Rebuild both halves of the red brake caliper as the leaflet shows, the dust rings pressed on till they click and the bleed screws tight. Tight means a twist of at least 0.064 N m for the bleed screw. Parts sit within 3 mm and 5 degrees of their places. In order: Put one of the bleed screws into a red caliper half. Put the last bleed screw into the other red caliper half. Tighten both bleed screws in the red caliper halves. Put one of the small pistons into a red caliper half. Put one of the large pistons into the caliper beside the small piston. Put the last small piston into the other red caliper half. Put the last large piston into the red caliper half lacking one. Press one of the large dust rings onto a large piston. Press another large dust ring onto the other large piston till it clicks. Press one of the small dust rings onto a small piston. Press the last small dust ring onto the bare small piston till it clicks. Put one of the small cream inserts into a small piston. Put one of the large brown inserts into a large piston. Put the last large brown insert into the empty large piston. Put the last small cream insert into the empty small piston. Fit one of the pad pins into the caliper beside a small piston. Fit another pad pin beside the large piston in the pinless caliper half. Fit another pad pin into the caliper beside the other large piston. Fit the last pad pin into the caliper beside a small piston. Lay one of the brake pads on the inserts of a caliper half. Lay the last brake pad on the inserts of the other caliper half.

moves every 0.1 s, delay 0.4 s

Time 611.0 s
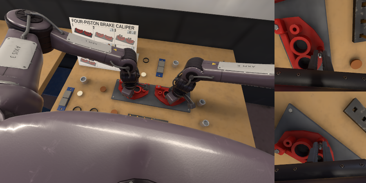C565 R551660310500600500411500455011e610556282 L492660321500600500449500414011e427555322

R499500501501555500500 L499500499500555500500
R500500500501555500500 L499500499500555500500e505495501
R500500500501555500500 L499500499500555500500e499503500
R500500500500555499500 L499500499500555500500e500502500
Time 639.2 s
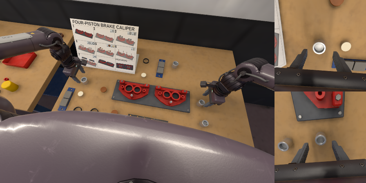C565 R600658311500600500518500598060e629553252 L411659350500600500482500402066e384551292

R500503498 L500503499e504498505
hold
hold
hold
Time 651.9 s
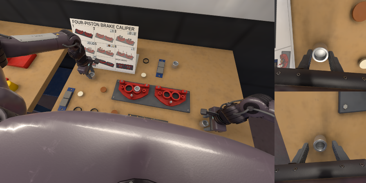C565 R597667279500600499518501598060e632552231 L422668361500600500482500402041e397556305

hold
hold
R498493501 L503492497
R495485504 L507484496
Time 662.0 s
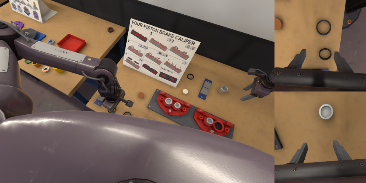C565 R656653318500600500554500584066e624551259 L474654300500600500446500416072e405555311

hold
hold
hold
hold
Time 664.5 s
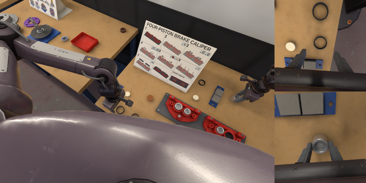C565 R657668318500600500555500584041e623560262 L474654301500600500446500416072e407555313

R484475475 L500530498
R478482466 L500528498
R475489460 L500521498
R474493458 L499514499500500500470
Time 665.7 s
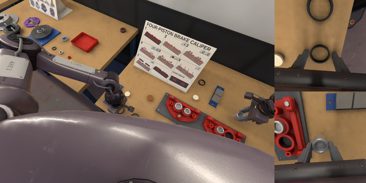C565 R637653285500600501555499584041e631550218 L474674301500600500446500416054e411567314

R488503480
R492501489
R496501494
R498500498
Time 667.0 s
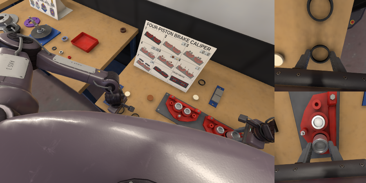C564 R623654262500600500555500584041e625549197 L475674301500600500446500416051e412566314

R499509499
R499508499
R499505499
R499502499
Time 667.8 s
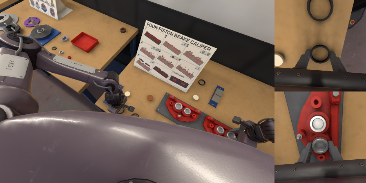C564 R623662262500600500554500584041e626549201 L475674301500600500446500416051e412566314

hold
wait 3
R499494499 L498496501500498500500
R498487499 L497489504500495500500
R492481501500500500516 L496481508500490499500
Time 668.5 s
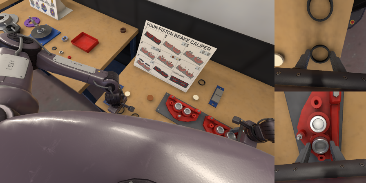C564 R623662262500600500554500584055e627549202 L475674301500600500446500416051e412566314

R482478503 L495474512500484500500
R469482506 L491470521500475500500
R457489509e506504515 L487471532500462500500e484482493
R450495510e509505525 L486476535500458500500e488484494
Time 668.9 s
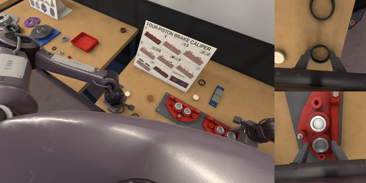C564 R623660262500600500554500584056e626549200 L474672302500600500449500414051e410565314

R449498511 L487481532500462500500
R449500510 L490487523500471500500
R449500509 L494491515500481500500
R449499509 L496495507500490500500
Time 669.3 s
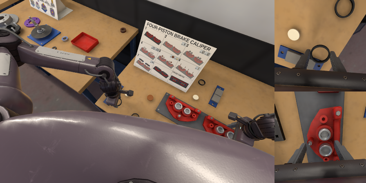C564 R613653265500600500554500584072e626549202 L472661310500600500477500403051e404559312

R449499510 L498498502
R449499510e494506572
R449500509e486506575
R449499510e477508574
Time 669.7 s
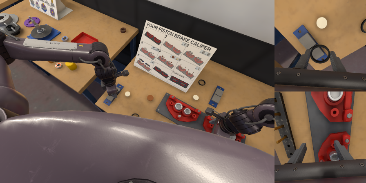C565 R589653270501600500554500584072e631550219 L467654322500600500531500405051e401556309

R448499510e469510571
R448501509e460512566
R449503510e455513558
R450505509e453512549 L500499499
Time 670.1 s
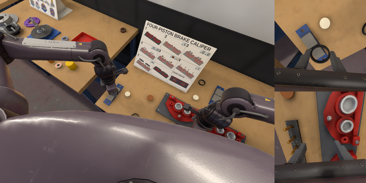C565 R567653274501600500554500584072e629553249 L467653323500600500534500406051e400555309

R450507509e448503546
R450508510e447504538
R451508510e449510528
R451508509e448506523
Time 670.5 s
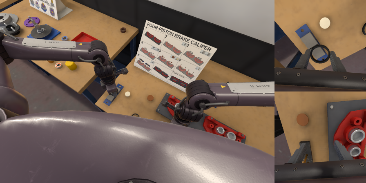C565 R545653279501600500554500584072e613558278 L467653323500600500534500406051e400555308

R451508509e447499520
R455507509e453502513
R462506507e463505507
R473504504
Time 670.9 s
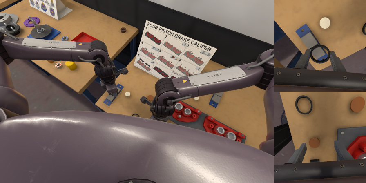C565 R523657283501600500554500584072e590561295 L467653323500600500534500406051e401555308

R484502503
R492501501
hold
hold
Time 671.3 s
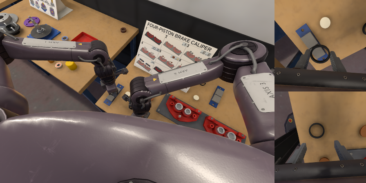C565 R503661287501600500554500584072e569563301 L467653323500600500534500406051e401555308

hold
hold
hold
R503500499 L502499499
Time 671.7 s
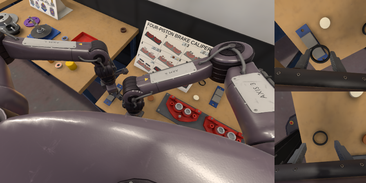C565 R498661289500600500554500584072e564564302 L467653323500600500534500406051e401555308

hold
L502499498
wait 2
R500506499
R500513499
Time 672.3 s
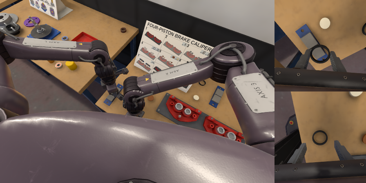C565 R499662289500600500554500584072e565564302 L468653323500600500534500406051e401555309

R501520499
R501524499
R500521498
R500513498500500500470
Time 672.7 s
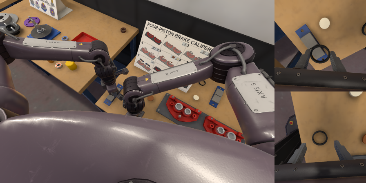C565 R499662289500600500554500584072e565564302 L468653323500600500534500406051e401556309

R501507499
R501503499
R501501499
hold
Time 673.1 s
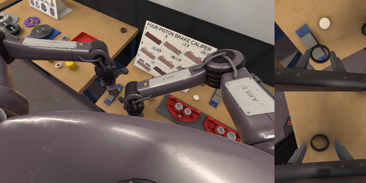C565 R498672289500600500554500584072e563570300 L468653323500600500534500406051e401556309

hold
hold
hold
hold
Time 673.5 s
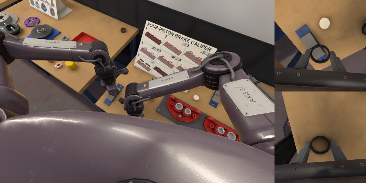C565 R499674289501600500554500584050e563571300 L468653323500600500534500406051e401556309

R504493498
R508485497e509489503
R513476496e515482504
R519471495
R532476492
R544484490
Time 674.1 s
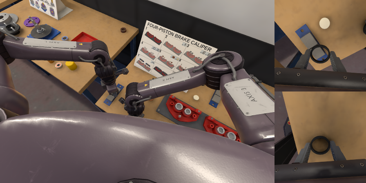C565 R500672288500600500554500584050e564570300 L468653323500600500534500406051e401555309

R550489488 L501499499
R551492488e549484484
R550493488
R550492488
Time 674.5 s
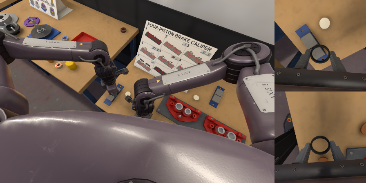C565 R511662286500600500554500584050e574563300 L468653323501600500534500406051e402555309

R551492488
R551493488
R550494488500500500500e550494445
R550495488e548503431
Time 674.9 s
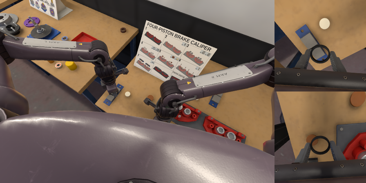C565 R532658281500600500554500584050e594557293 L467653323500600500534500406051e401555309

R551497488e541502425
R551499488e531501422
R551499488
R552499488
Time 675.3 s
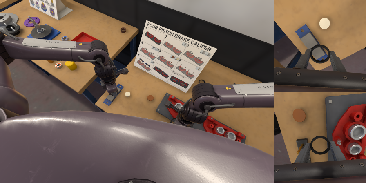C565 R554655277500600500554500584050e617552274 L467653323500600500534500406051e401556308

R551499489
R550499489
R550500489
R550500488
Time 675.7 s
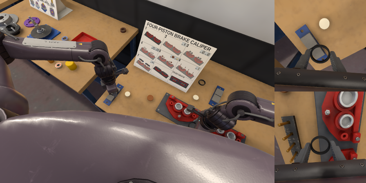C565 R576655272500600500554500584050e631552239 L467653323500600500534500406051e400556309

R550499488e489499465
R548500489e491501473
R542503490
R533506492
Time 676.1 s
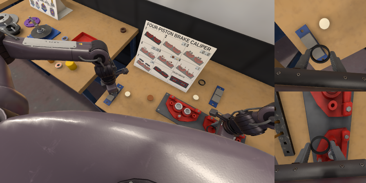C564 R599655268500600500554500584050e630550212 L467653323500600500534500406051e401556309

R521506495
R512503497
R505501498
hold
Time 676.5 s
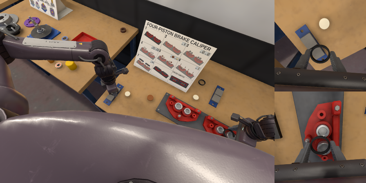C564 R619656263500600500554500584050e626549200 L467653323500600500534500406051e400555309

hold
hold
hold
hold
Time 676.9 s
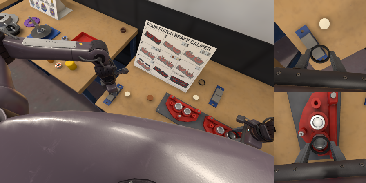C564 R624657262500600500554500584050e626549199 L467653323500600500534500406051e400555309

R497499500
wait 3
R498502499
R498504499
R499504499
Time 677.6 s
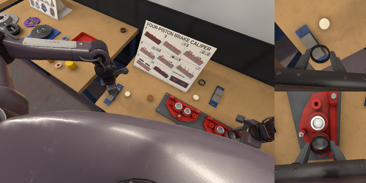C564 R623657263500600500554500584050e626549199 L467653323500600500534500406051e400555309

R500503499
R499503499
R499503499
R499503499
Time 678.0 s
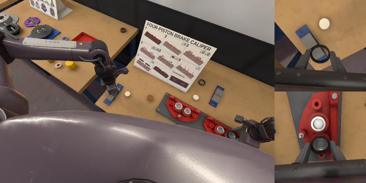C564 R623659263500600500554500584050e626549200 L467653323500600500534500406051e400555309

R499504499
R498505499
R499504499
R499503499
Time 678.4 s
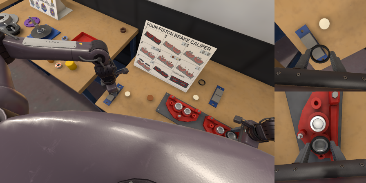C564 R623660262500600500554500584050e626549201 L467653323500600500534500406051e400555309

R499503499
hold
hold
R499502499
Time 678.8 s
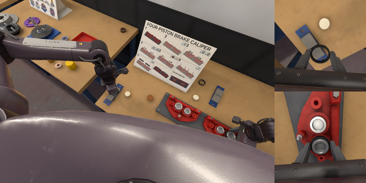C564 R623662262500600500554500584050e627549202 L467653323500600500534500406051e401555309

R499501499
R499500499
R499499499
R499498499
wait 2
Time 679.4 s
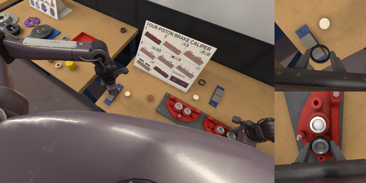C564 R623662263500600500554500584050e627549202 L467653323500600500534500406051e401556309

hold
hold
R499498499500500500516
hold
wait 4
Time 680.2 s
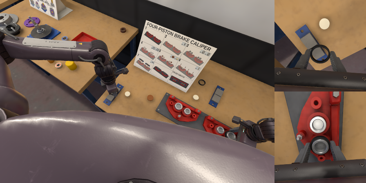C565 R623662262500600500554500584050e627549202 L467653323500600500534500406051e400555309

R499495500
R499489501
R498484507
R496482517
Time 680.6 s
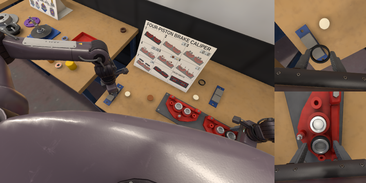C564 R623662262500600500554500584066e627549202 L467653323500600500534500406051e400555309

R495486529
R495492540
R494497546
R494499547
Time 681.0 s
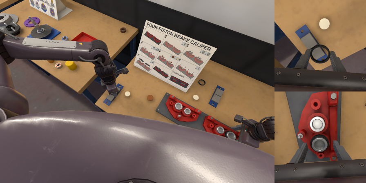C564 R623658264500600500554500584066e626549201 L467653323500600500534500406051e400555309

R493501546
R493503545e502499552
R493504544e497499552
R494503546e494498549
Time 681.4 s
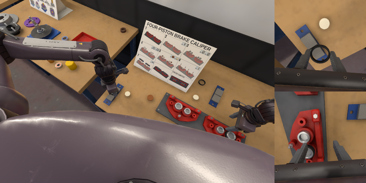C564 R621654280500600500554500584066e631550216 L467653323500600500534500406051e401555309

R493505546
R494504547
R493505545
R493504545
